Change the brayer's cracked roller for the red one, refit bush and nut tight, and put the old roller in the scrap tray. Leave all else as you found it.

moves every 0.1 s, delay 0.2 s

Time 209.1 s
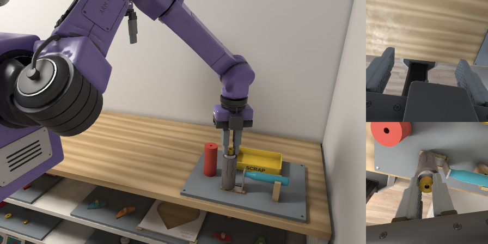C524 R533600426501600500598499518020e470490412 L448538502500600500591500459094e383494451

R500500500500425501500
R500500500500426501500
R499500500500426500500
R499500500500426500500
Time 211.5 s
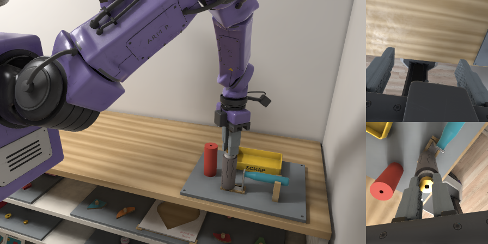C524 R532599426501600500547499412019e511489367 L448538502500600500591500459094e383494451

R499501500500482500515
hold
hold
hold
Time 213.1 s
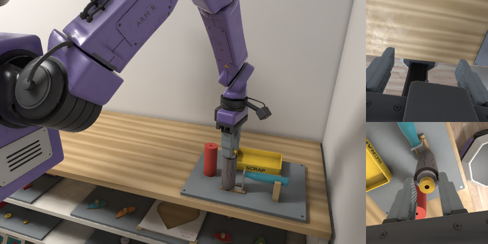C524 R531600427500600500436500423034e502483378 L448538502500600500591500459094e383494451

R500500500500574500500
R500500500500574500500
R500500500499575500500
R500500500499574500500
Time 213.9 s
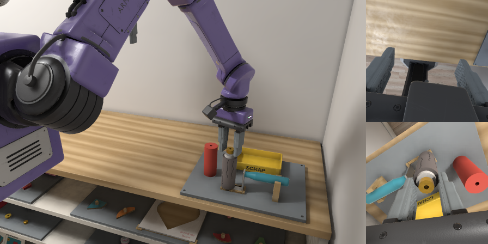C524 R533600428500600500430500571034e487482395 L448538502500600500591500459094e383494450

R500500500500574500500
R500500500500575500500
R500500500500575500500
R500500500500574500500e480511519
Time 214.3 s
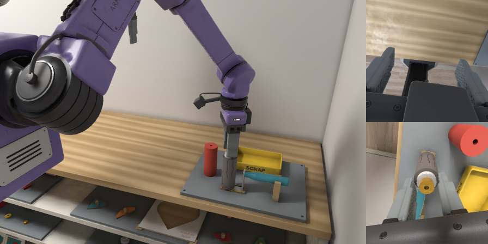C524 R533600427499600500506500600034e480484402 L448538502500600500591500459094e383494450

R500500500500574500500
R500500500500574500500
R499500500500575500500
R500499500500575499500
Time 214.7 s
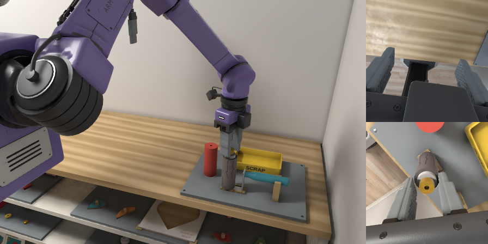C524 R533600426500600500578500563034e474487408 L448538502500600500591500459094e383494450

R500499499500575499500e485511513
R500500500500574500500
R500500500500574500500
R499500500500574500500
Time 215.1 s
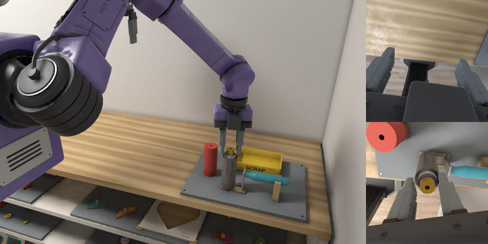C524 R532600426500600500599500484034e470490412 L448538502500600500591500459094e383494451

R500500500500562500500e491509507
R500500500500540500500
R500500500500519500500
hold
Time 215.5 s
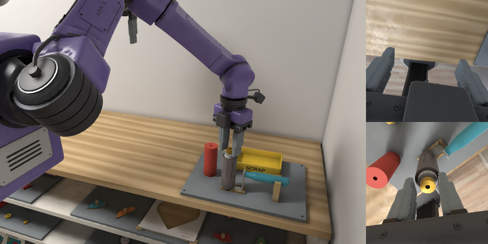C524 R532600426500600500560500420034e467493415 L448538502500600500591500459094e383494451

hold
hold
R500500500500500500465
hold
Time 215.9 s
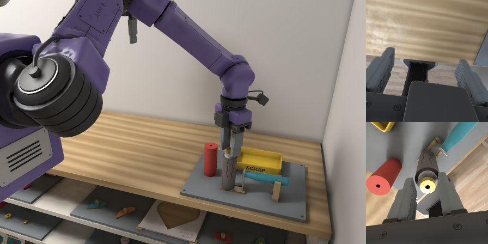C524 R532600426500600500551500414034e466494416 L448538502500600500591500459094e383494451

hold
hold
R500500500500496500500
R500500500500477500500
R500500499500454500500
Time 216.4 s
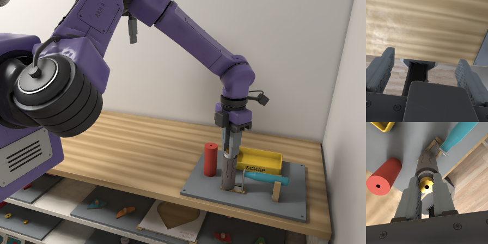C524 R532600426500600500551500414021e466494416 L448538502500600500591500459094e383494451

R500500499500436500500e507492494
R500500499500429500500
R500500499500426500500
R500500499500426500500
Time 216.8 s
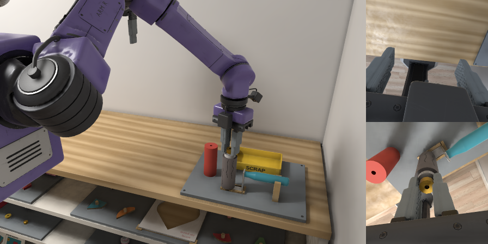C524 R532600426500600500580500440021e468493414 L448538502500600499591500459094e383494451

R500500500500425500500e511490489
R500500500500425500500
R500500500500425500500
R500500500500426500500
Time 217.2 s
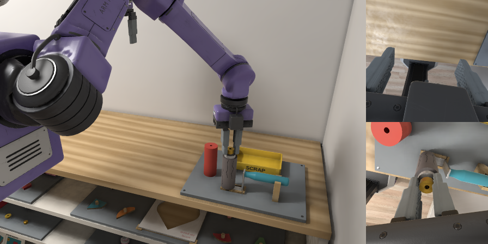C524 R533600426500600500598500518021e471489411 L448538502500600499591500459094e383494451

R500500500500426500500
R500500500500425500500e516490483
R500500500500425500500
R500500500500425500500
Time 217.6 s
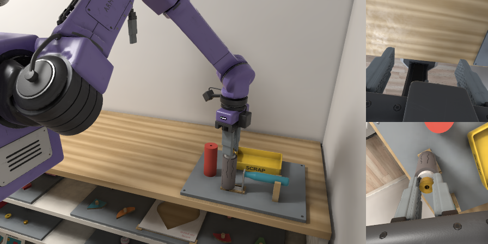C524 R533600426500600500553500585021e476486406 L448538502500600499591500459094e383494451

R500500500500425501500
R500500500500425501500
R500500500500426501500
R500500500500426500500e520495479
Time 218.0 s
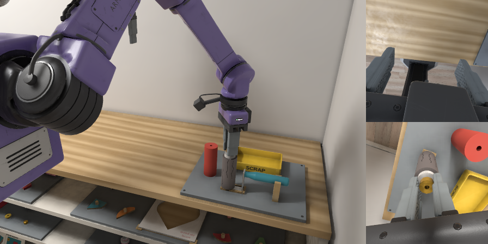C524 R533600427500600500472500596021e481483400 L448538502500600499591500459094e383494451

R500500500500426500500
R500500500500425500500
R500500500500425500500
R500500499500425500500
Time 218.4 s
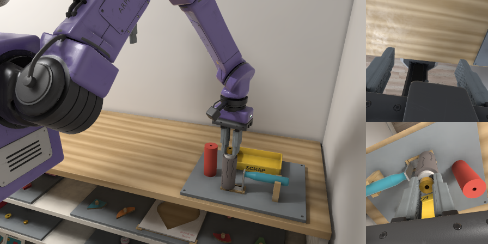C524 R532600427500600500410500543021e488481393 L448538502500600499591500459094e383494451

R500500500500426500500
R500500500500426500500
R500500500500426500500
R500501500500426500500
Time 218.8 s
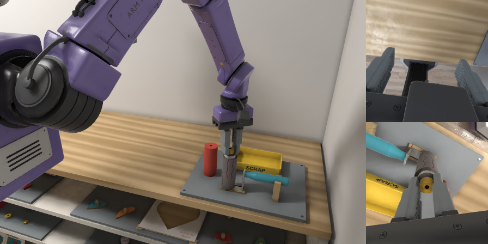C524 R532599427500600500408500462021e496481385 L448538502500600499591500459094e383494451

R500501500500426500500
R500501500500426500500
R500501500500425501500
R500501500500425501500
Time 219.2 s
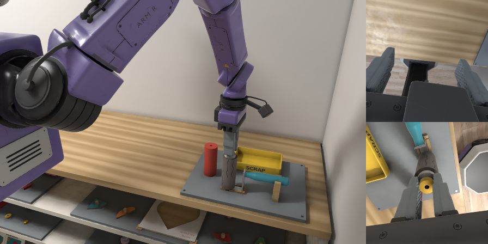C524 R531599426501600500466500406021e504484376 L448538502500600499591500459094e383494451

R499501500500426500500
R499501499500430500500
R499501499500449500500
R500501500500471500514
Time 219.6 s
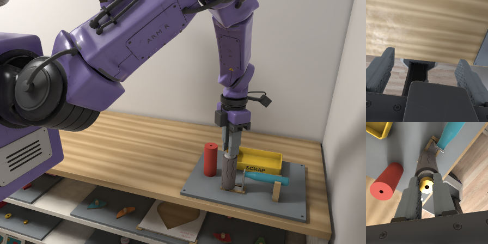C524 R532599426501600500547500412021e512490366 L448538502500600500591500459094e383494451

hold
hold
hold
R499500499500504500500
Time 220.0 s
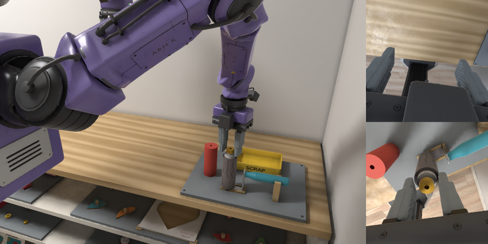C524 R532600426501600500581500441035e515494362 L448538502500600500591500459094e383494451

R499500499500524500500
R499499500500546501500
R500499500500564500500
R500499501500571500500
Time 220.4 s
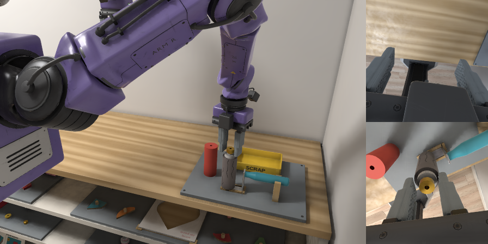C524 R532600425501600500578500437035e515494362 L448538502500600500591500459094e383494451

R500499501500574500500
R500499500500574500500
R500499500500575500500
R500500499500574500500
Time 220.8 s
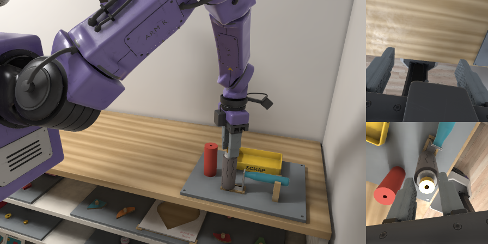C524 R531600426500600500515500401035e508487370 L448538502500600500591500459094e383494450

R500500500500574500500
R500500500500574500500
R500500501500574500500
R500500500500575500500
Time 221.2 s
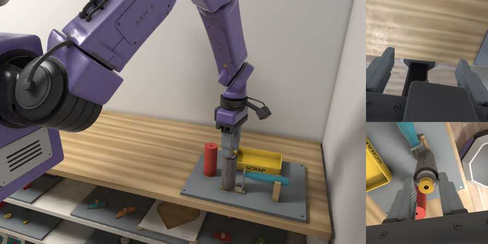C524 R531600427500600500436500423035e500483379 L448538502500600500591500459094e383494451

R500500500500575500500
R500499500500575500500
R500500500500574500500
R500499500500574500500
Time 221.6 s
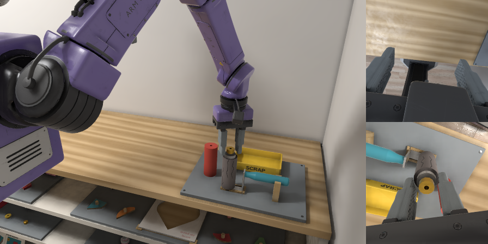C524 R532600427500600500400500496035e493481388 L448538502500600500591500459094e383494450

R500500500500574500500
R500500500500574500500
R500500500500574500500
R500500500500574500500e478509522
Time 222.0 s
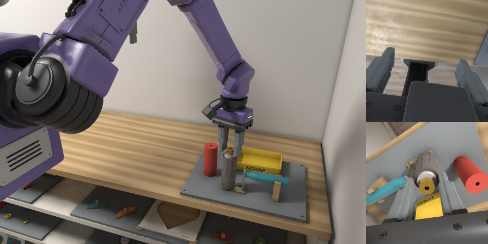C524 R533600427500600500430500572035e486482396 L448538502500600500591500459094e383494450

R500500500500574500500
R499500500501574500500
R500500500501574500500
R500499500500575500500
